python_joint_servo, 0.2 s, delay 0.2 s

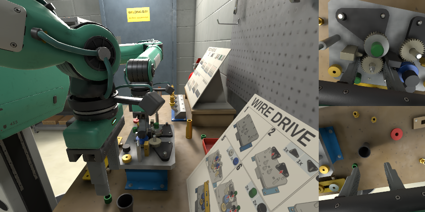R joints 123 39 -125 112 110 -70 50, 534 -188 163, 0 0 -100, 21 -98 0, 48. L joints 93 33 -97 115 -90 84 -87, 495 89 96, 0 0 -100, 20 -98 0, 48. Torso joints 569. Base. Camera 693 -382 379, -27 90 -36, 96 27 -4
right.servo_j([2.139, 0.675, -2.174, 1.950, 1.911, -1.220, 0.873])
right.gripper.move(0.048)
left.servo_j([1.623, 0.574, -1.693, 2.002, -1.578, 1.468, -1.513])
left.gripper.move(0.048)
torso.move(0.569)
base.move(0.000, 0.000, 0.000)

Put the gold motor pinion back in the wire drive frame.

right.servo_j([2.141, 0.676, -2.173, 1.950, 1.912, -1.222, 0.873])
left.servo_j([1.668, 0.571, -1.682, 2.014, -1.529, 1.484, -1.472])
